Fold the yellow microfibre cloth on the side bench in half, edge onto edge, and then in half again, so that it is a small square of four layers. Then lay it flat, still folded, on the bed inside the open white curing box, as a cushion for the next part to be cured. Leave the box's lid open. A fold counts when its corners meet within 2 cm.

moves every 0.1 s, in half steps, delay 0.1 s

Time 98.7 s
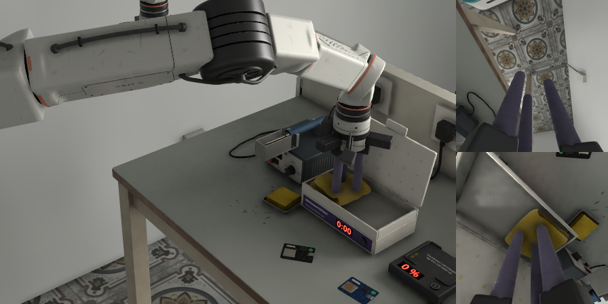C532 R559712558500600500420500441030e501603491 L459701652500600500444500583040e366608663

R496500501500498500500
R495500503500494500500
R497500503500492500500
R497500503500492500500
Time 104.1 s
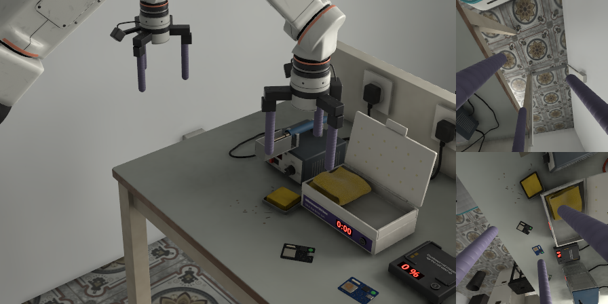C532 R534682540500600500542500591116e475553491 L459701652499600499444500583116e366608663

R474484431e484478459
R480488449e489486470
R491494473
R496498491
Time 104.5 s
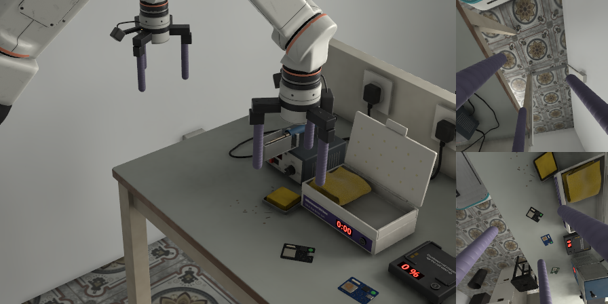C532 R529680526500600500542500591116e471548483 L459701652499600499444500583116e366608663

hold
hold
hold
hold
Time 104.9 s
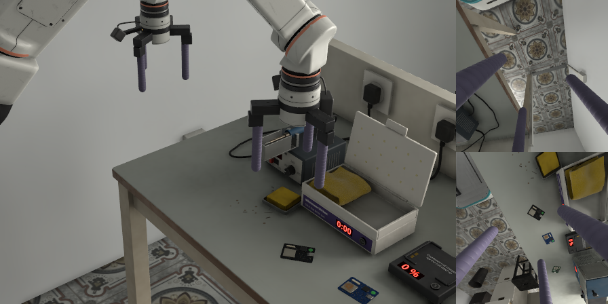C532 R529680526499600500542501591116e471548484 L459701652499600499444500583116e366608663

hold
L496498501
hold
hold
hold
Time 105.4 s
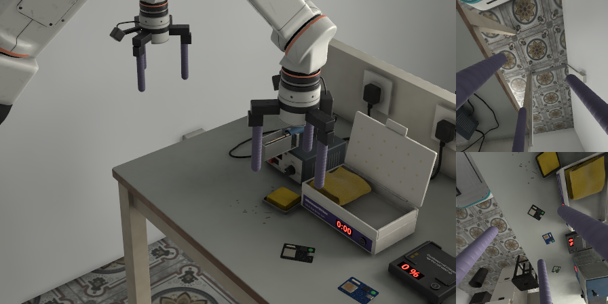C532 R529680526499600500542501591116e471548484 L459701652499600499444500583116e365608663

hold
hold
hold
hold
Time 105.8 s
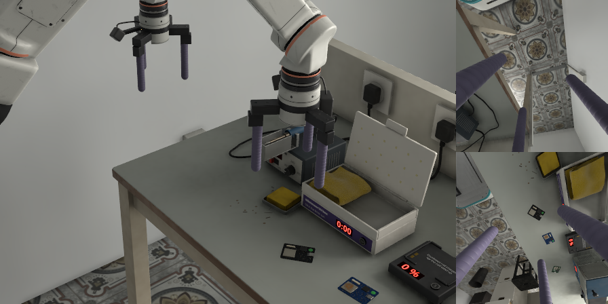C532 R529680526499600500542501591116e471548484 L459701652499600499444500583116e365608663

hold
hold
hold
hold
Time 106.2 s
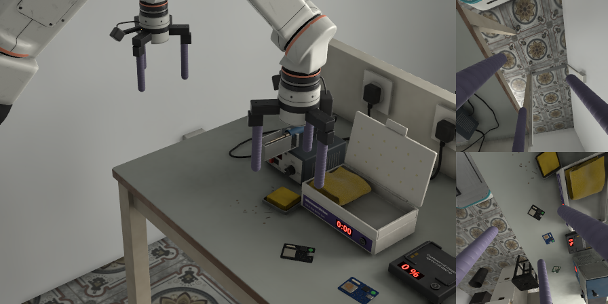C532 R529680526499600500542501591116e471548484 L459701652499600499444500583116e365608663

done
